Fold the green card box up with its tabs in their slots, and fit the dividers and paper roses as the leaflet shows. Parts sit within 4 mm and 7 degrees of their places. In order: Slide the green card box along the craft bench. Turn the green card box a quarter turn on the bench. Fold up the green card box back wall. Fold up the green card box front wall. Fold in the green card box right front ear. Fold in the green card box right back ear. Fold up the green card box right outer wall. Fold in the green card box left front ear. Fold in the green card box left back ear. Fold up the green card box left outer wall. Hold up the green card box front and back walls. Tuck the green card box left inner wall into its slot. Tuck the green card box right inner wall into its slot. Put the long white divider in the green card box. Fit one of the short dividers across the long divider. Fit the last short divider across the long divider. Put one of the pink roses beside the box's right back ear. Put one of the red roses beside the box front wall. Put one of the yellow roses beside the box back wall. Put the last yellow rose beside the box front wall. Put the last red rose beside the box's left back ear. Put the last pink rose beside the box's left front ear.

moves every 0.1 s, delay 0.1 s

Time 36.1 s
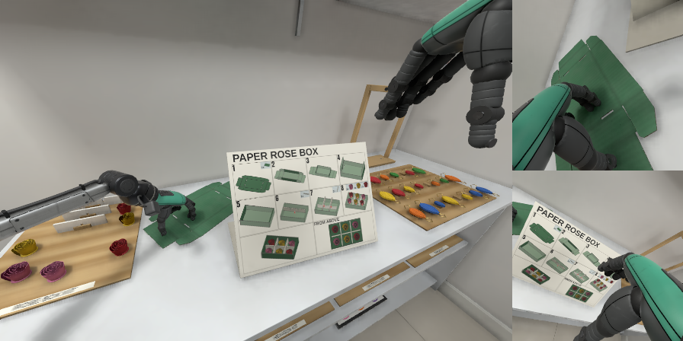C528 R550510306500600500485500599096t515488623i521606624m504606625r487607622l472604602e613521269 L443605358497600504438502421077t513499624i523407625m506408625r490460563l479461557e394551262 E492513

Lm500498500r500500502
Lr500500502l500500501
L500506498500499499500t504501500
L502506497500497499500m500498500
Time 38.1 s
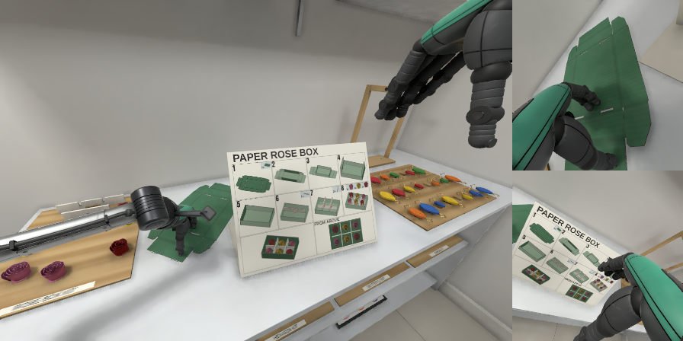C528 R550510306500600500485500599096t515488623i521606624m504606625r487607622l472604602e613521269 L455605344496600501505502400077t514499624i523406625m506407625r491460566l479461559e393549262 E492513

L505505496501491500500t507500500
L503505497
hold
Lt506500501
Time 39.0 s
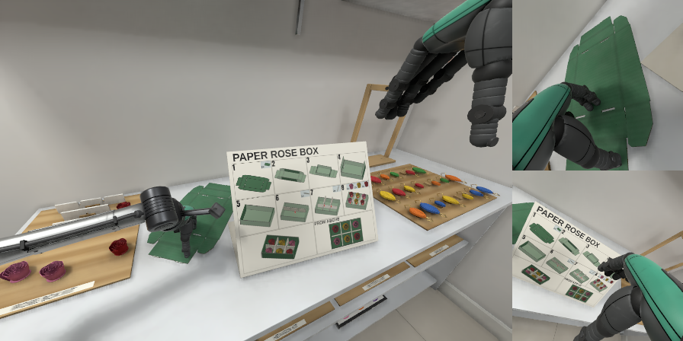C528 R550510306500600500485500599096t515488623i521606624m504606625r487607622l472604602e613521269 L456603343496600501515502401078t520500625i523406625m506407625r491460566l479461559e395549263 E492513

L494492523500508500500t496504499i500497500m500496500
L490497537499512500500t495505500i500496501m500495500
L486498546500515500500t497503500i500497500m500497500e513496512
L485499551500517500500t498506499i500494500m500494500
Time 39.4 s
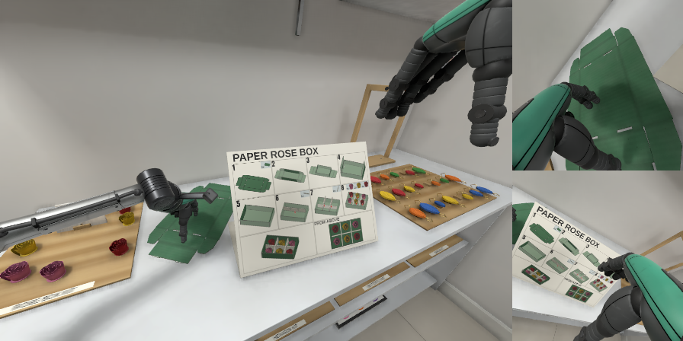C528 R550510306500600500485500599096t515488623i521606624m504606625r487607622l472604602e613521269 L453600355496600500501500400090t516506625i524401626m506401625r491460566l479461559e397548266 E492513

L486498551500517500500t499503499i500496500
L489499542501514500500t500506499i500494499m500494500
L492499530501510500500
L495499515501505500500
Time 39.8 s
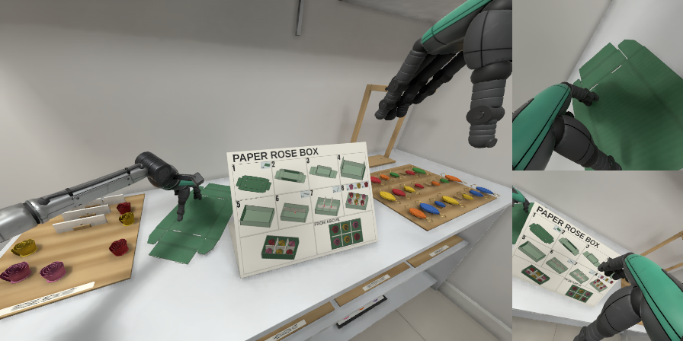C528 R550510306500600500485500599096t515488623i521606624m504606625r487607622l472604602e613521269 L447600375496600500479499402096t515511623i524396625m506395626r491460566l479461559e408548273 E492513

L498499505
hold
hold
hold
Lt500503499i500494498m500497499r499500502
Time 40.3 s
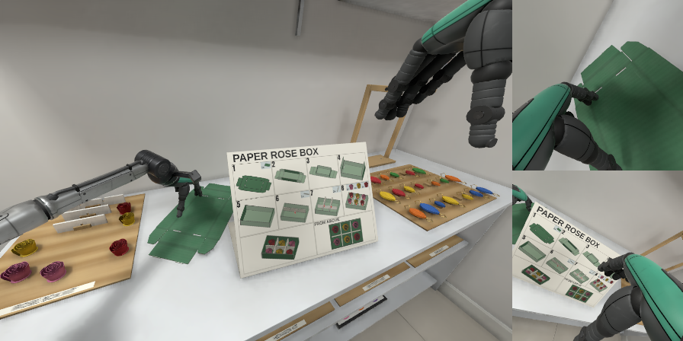C528 R550510306500600500485500599096t515488623i521606624m504606625r487607622l472604602e613521269 L447600378496600501476500403096t515512623i524395625m506394626r491460566l479461559e411549275 E492513

Lt498511495i499486493m500490495r499499514l501503506
Lt498518489i498481488m499484490r497473542l499492531
Lt500520485i498483487m498485488r497429543l494456545
Lm498486488r497414520l488419521
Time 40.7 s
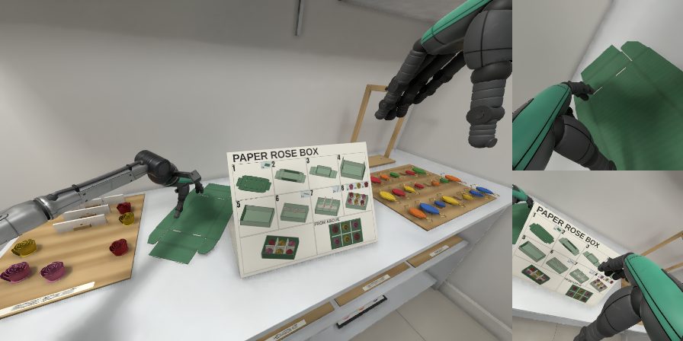C528 R550510306500600500485500599096t515488623i521606624m504606625r487607622l472604602e613521269 L446600378496600501476500403096t514527615i522379616m505382618r488448599l479460581e411549275 E492513

Li499494493m499490492r500438495l489426493
Ll496458479
Li500498498r501492495l501487488
L500502499l502495494
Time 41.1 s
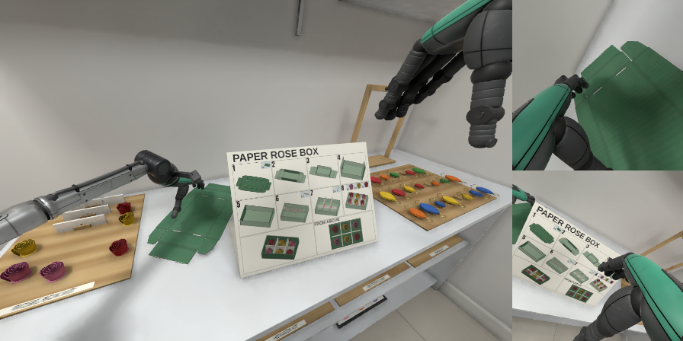C528 R550510306500600500485500599096t515488623i521606624m504606625r487607622l472604602e613521269 L446600378496600501476500403096t515536606i521371607m504370608r487372606l468377587e411549275 E492513

L500513498501499500500
L500523497501498500500
L499525498
L499519500
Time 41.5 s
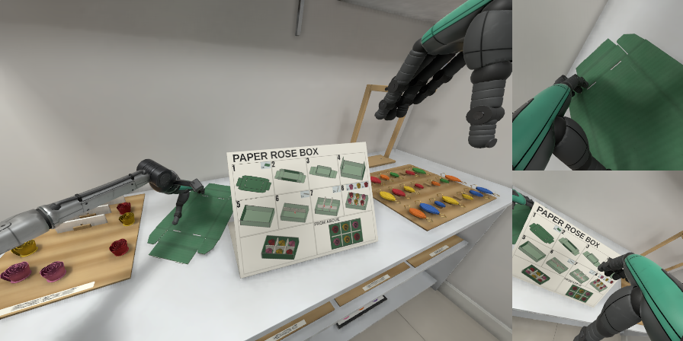C528 R550510306500600500485500599096t515488623i521606624m504606625r487607622l472604602e613521269 L446607377496600502478501402096t515536607i521370607m504369608r487369605l469375583e410551274 E492513

L500510500
L499503499500499500500
L496503499500498500500e497497499
L492503499500496500500m500502501
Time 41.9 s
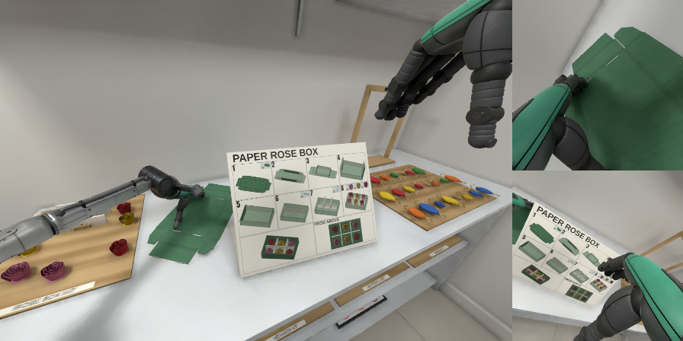C528 R550510306500600500485500599096t515488623i521606624m504606625r487607622l472604602e613521269 L446610377496600502479501402096t514536606i521370607m504368607r487369604l469375583e411553274 E492513

L487503496500493500500
L485503493500490500500
L486503490500487500500
L489503488500485500500
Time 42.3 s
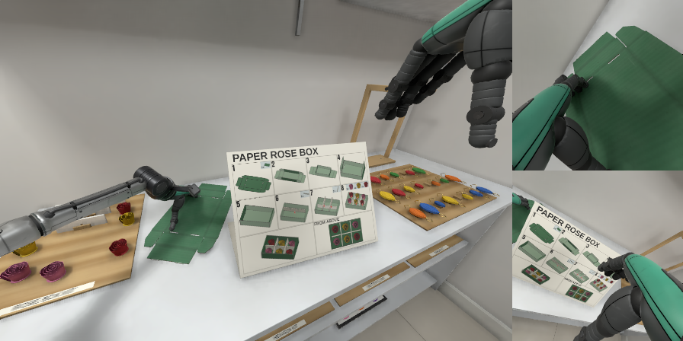C528 R550510306500600500485500599096t515488623i521606624m504606625r487607622l472604602e613521269 L442610376496600502488501401096t515537606i521370607m505369607r487369604l469375583e408552273 E492513

L490504487500485500500m499503501
L492504486500484500500
L493504484500484500500
L494504483500485500500t502500500m499502502
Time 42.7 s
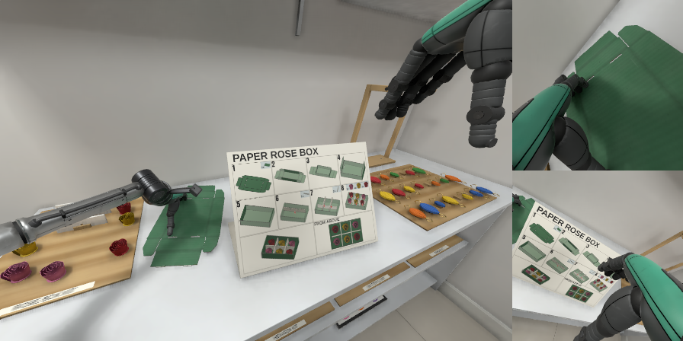C528 R550510306500600500485500599096t515488623i521606624m504606625r487607622l472604602e613521269 L438610370496600501514502401096t514536606i521370607m504370607r487369604l469375583e403552270 E492513

L496505481500488500500
L499505480499491501500t502500501e492498494
L502505482499494501500
L503505485
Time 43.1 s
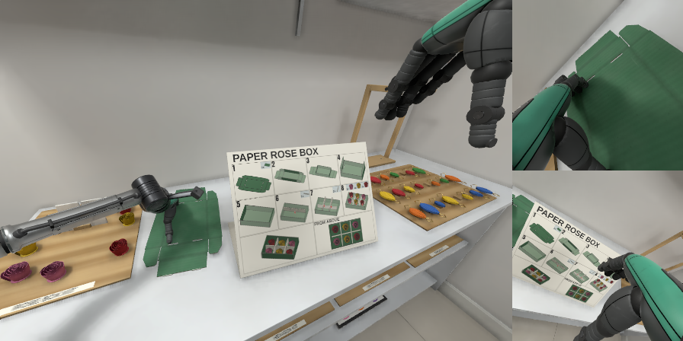C528 R550510306500600500485500599096t515488623i521606624m504606625r487607622l472604602e613521269 L437610362496600501529502404096t515537606i521370607m504370608r487369604l469375583e400551267 E492513

L502505491499499500500
L500505496t501499500
Lt501499500
hold
L500505497
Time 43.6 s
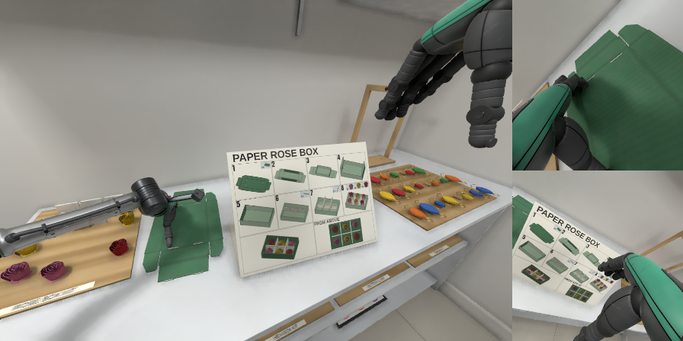C528 R550510306500600500485500599096t515488623i521606624m504606625r487607622l472604602e613521269 L437610360496600500531502405096t515536606i521370607m504369608r487369604l469375583e398551266 E492513

L502505491500499500500
L505505482
L509505470499499500500m500503502
L511505460499499500500
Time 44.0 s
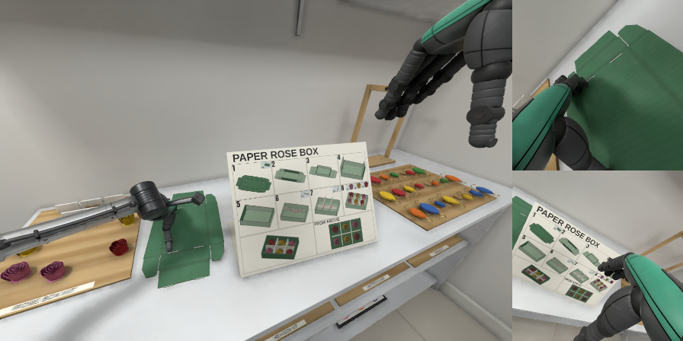C528 R550510306500600500485500599096t515488623i521606624m504606625r487607622l472604602e613521269 L439610354496600501531502405096t515536606i521370607m503369608r487369604l469375583e396551264 E492513

L512505456e485499484
L512504457e487498486
L512504458t500499501e489500486
L512504458e490502487
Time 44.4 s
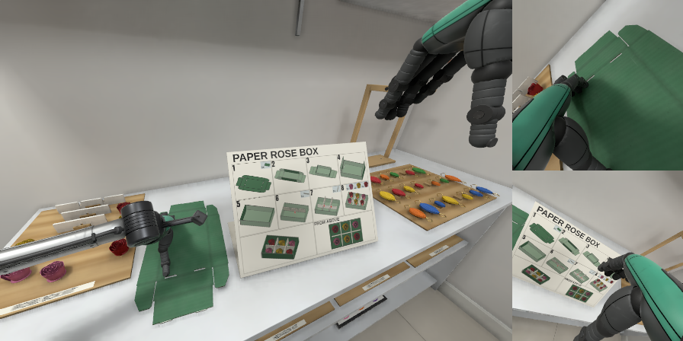C528 R550510306500600500485500599096t515488623i521606624m504606625r487607622l472604602e613521269 L444609337496600501532502405096t515537606i521370607m503369608r487369604l469375583e390550258 E492513

L512503457t500499502m501504502e491501487
L511503457e492502488
L510503456e492502488
L510504457e493503489
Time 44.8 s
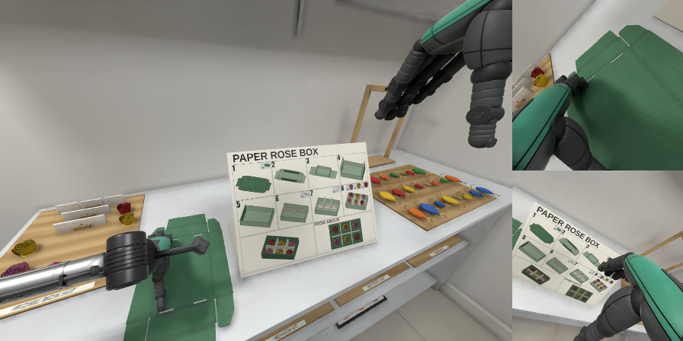C528 R550510306500600500485500599096t515488623i521606624m504606625r487607622l472604602e613521269 L449610319496600501532502405096t515536606i521370607m504370609r487369604l469375583e386551252 E492513

L509504464m500502501e495502492
L506504474499501500500
L503504486
L501503494
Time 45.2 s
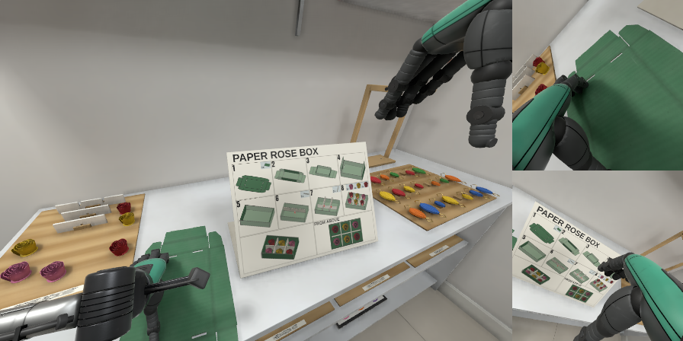C528 R550510306500600500485500599096t515488623i521606624m504606625r487607622l472604602e613521269 L452609306496600500531502405096t515536607i521370607m504370608r487369604l469375583e384551248 E492513

L501499498t500499500
L501495498
L500491499m500501501
L500489500t500501500m500499499
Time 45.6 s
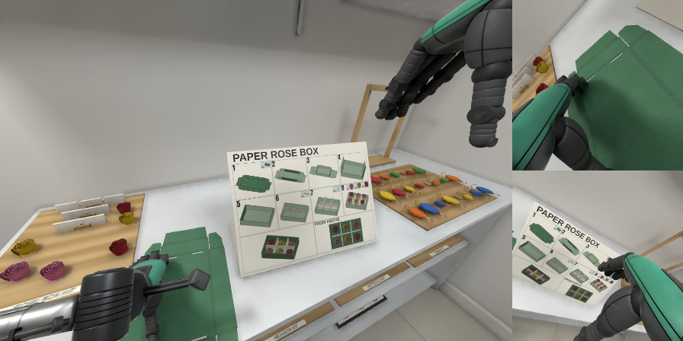C528 R550510306500600500485500599096t515488623i521606624m504606625r487607622l472604602e613521269 L453608305496600500531501405096t515536607i521370607m504372609r487369604l469375583e384551248 E492513

L500493500m500498499
hold
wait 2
L500499501
L501499502 B499501501
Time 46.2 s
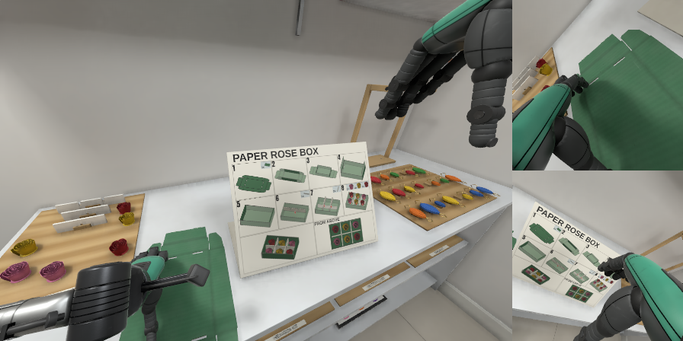C528 R550510306500600500485500599096t515488623i521606624m504606625r487607622l472604602e613521269 L453606305496600500531501405096t515536607i521370607m504370609r487369604l469375583e384550248 E492513

L503500503 B497502502
L503500504 B497502502
L504500505500501500500 B496502502
L505500507 B495503503
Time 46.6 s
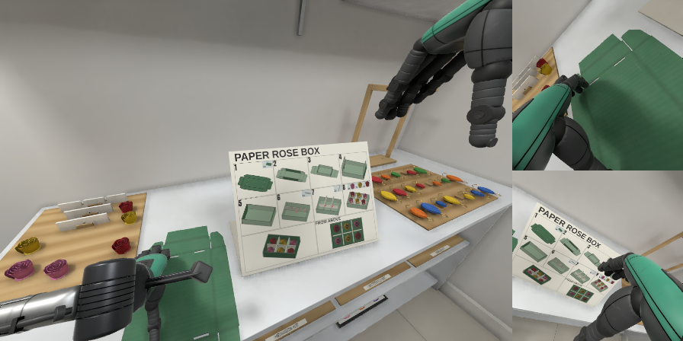C528 R550510306500600500485500599096t515488623i521606624m504606625r487607622l472604602e613521269 L454606307496600500531501405096t515536607i521370607m504370608r487369604l469375583e385551250 E492513

L506500507 B494503504
L506499508501501500500 B494504505
L507499509 B493505505
L508500510500501500500 B492505505
